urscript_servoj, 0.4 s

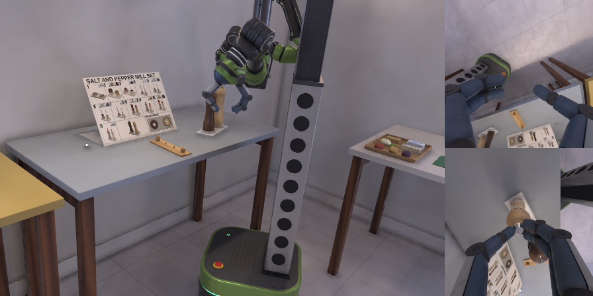R joints -4 -36 140 -26 -75 -139, 283 -253 252, -2 0 -100, -80 60 2, 12, tips 0 -15 146, 12 15 147, -12 14 147. L joints 94 -7 131 36 -101 130, 118 552 313, 0 0 -100, 87 50 0, 42, tips 0 30 129, 12 -29 131, -12 -29 131. Torso joints 812. Base. Camera -55 1635 605, 15 -93 -35, -98 -19 9
servoj([-0.0662, -0.6235, 2.4464, -0.4480, -1.3099, -2.4302]) # right
rq_move(230) # right
set_thumb([0.000, -0.015, 0.146]) # right
set_index([0.012, 0.015, 0.147]) # right
set_middle([-0.012, 0.014, 0.147]) # right
servoj([1.6483, -0.1209, 2.2817, 0.6347, -1.7715, 2.2710]) # left
rq_move(171) # left
set_thumb([0.000, 0.030, 0.129]) # left
set_index([0.012, -0.029, 0.131]) # left
set_middle([-0.012, -0.029, 0.131]) # left
set_torso([0.812])
set_base([0.000, 0.000, 0.0000])

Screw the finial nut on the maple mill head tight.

servoj([-0.0011, -0.6551, 2.4414, -0.3345, -1.1747, -2.6207]) # right
rq_move(231) # right
set_index([0.012, 0.014, 0.146]) # right
set_middle([-0.012, 0.014, 0.146]) # right
servoj([1.6483, -0.1220, 2.2830, 0.6348, -1.7717, 2.2711]) # left
set_middle([-0.012, -0.028, 0.131]) # left
set_base([0.000, 0.000, -0.0002])
